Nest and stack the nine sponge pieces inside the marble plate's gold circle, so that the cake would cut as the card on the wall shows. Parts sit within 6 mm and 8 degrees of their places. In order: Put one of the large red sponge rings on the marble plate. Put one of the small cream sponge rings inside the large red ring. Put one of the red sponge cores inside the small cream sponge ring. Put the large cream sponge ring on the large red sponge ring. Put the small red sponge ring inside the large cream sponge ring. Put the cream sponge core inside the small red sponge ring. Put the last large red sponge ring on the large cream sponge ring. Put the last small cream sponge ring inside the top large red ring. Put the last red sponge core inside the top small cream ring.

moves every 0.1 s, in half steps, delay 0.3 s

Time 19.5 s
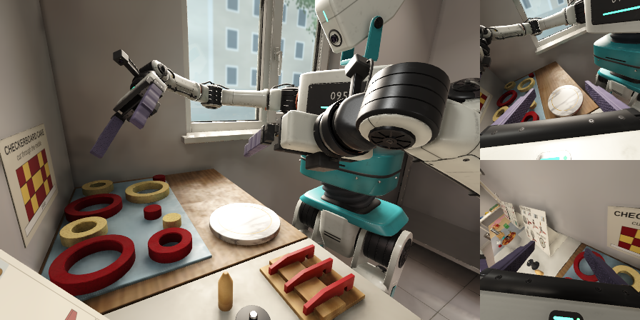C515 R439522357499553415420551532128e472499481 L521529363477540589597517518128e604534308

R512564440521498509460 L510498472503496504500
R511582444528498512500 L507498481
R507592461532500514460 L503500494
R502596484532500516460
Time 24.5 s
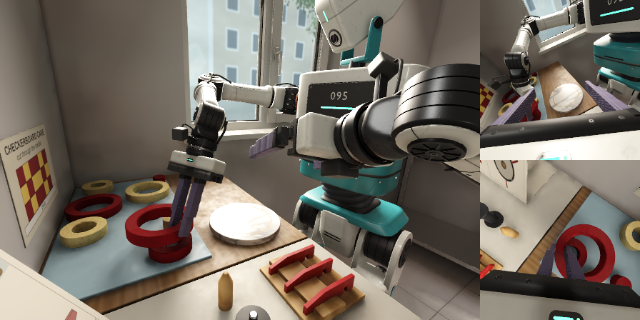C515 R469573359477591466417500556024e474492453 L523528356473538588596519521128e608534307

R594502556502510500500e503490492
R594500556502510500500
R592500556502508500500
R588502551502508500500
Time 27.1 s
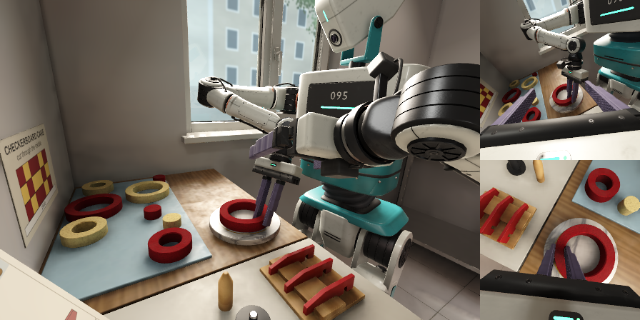C515 R516583386472591470427500568024e475496445 L523528356473538588596519521128e608534307

hold
hold
hold
hold
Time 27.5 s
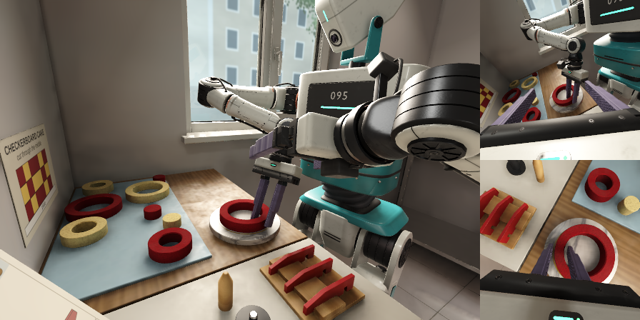C515 R516583386472591470427500568037e475496445 L523528356473538588596519521128e608534307

R500494500
R500484500
R498466502
R492452503500502500540e498462516
R473452510500504500540
R452462519500506502540
R427478528498510502540
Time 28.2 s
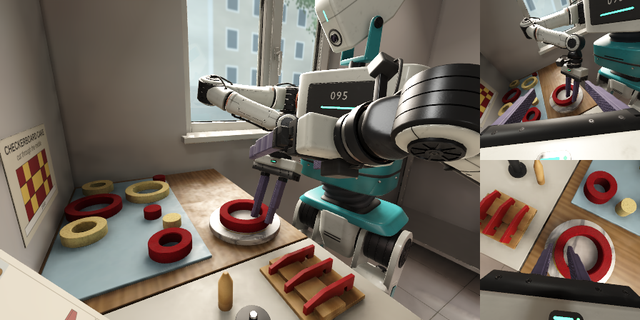C515 R516579386472591470427500568037e475493446 L523528356473538588596519521128e608534307

R408492535498514502540
R398498540498514502540e492498606
R395498541499514504527
R395498541501514504500
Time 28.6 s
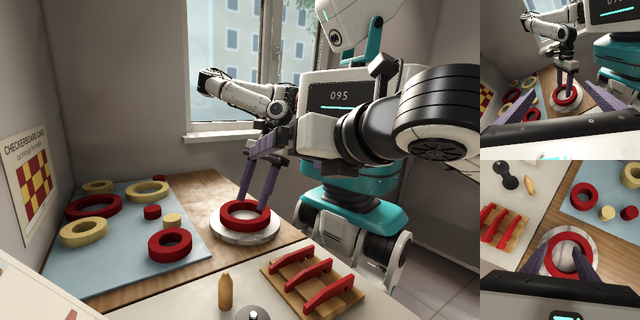C515 R505571390470591471430500572075e473488459 L523528356473538588596519521128e608534307

R397500542500514502500
R396500540498514502500e514508577
R396500540499514504500e515508567
R396500540499514504500e516510556
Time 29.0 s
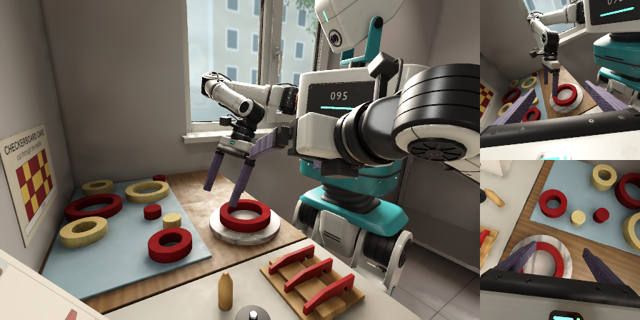C515 R485570399466590473437500578121e473489482 L523528356473538588596519521128e608534307

R396500540499516504500e514510546
R397498542499516504500e513510535
R396498540499514504500e512506529
R396500540499514504500
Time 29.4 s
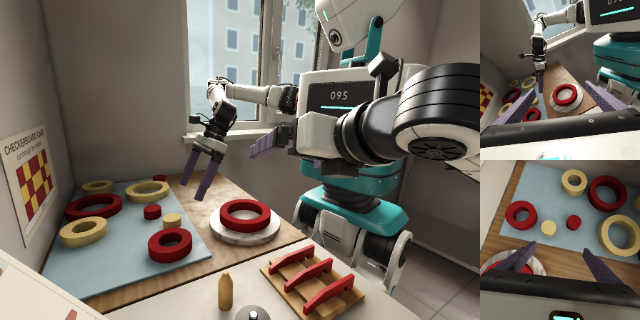C515 R460570409462589477447499585121e477491497 L523528356473538588596519521128e608534307

R396498540499514504500
R397498542500514502500
R397500542499514504500
R396498540499514504500e494500489
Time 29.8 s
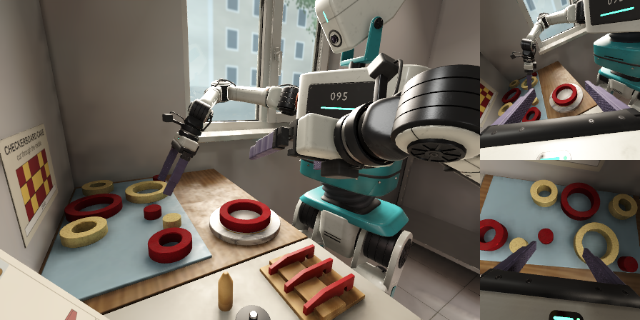C515 R437570419457588480457499590121e480493504 L523529356473538588596519521128e608534307

R396500540499514504500e491496481
R396498538499514504500
R398500540499514504500
R396498540499514504500
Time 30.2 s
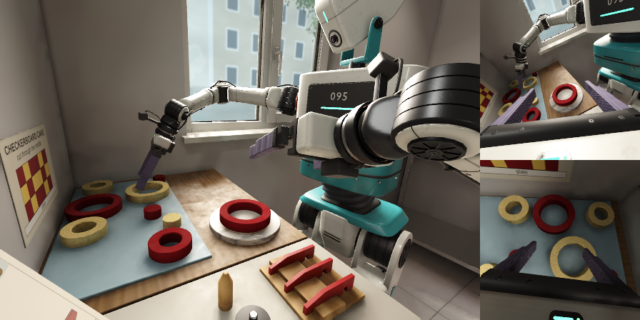C515 R414570429454587485467499594121e479494504 L523528356473538588596519521128e608534307

R398498540499514504500
R402500538499514504500
R412502534499512504500
R435506523501510504500
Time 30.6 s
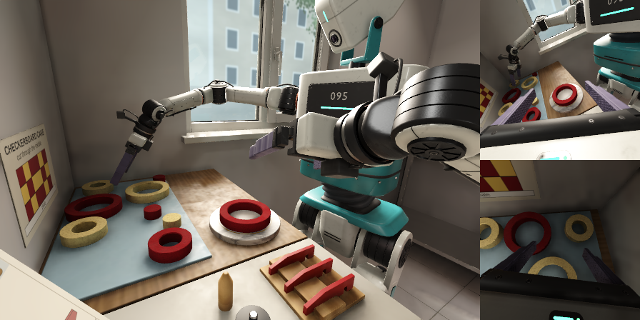C515 R391570439451586489477500597121e476495497 L523528356473538588596519521128e608534307

R461514513
R482518504500502502500
R494518501
R498510498
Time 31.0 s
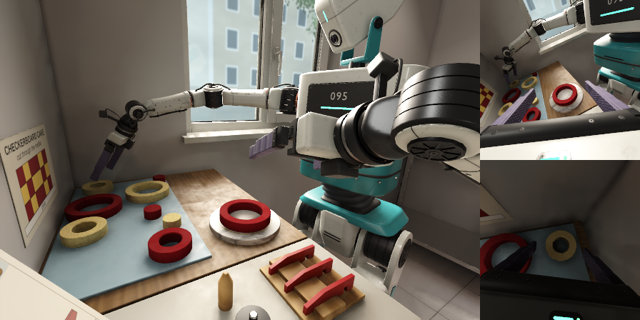C515 R372571447448585493486500599121e473499485 L523528356473538588596519521128e608534307

hold
hold
hold
R494502499
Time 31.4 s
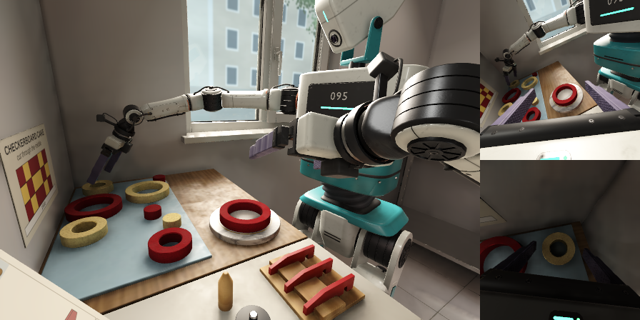C515 R370574447448585493487500599121e472501482 L523528356473538588596519521128e608534307

R485504496
R483512492
R483522494
R490528497
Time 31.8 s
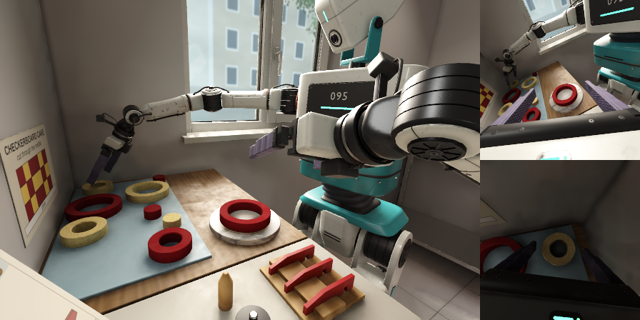C515 R369574447447585493487500599121e472502481 L523528356473538588596519521128e608534307

R496530499
R498520500
R500510500
R500504500
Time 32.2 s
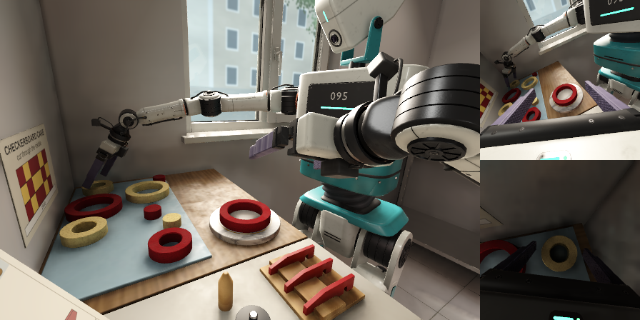C515 R366578446448585493487500599121e471506473 L523528356473538588596519521128e608534307

hold
hold
R500500500500500500474
hold
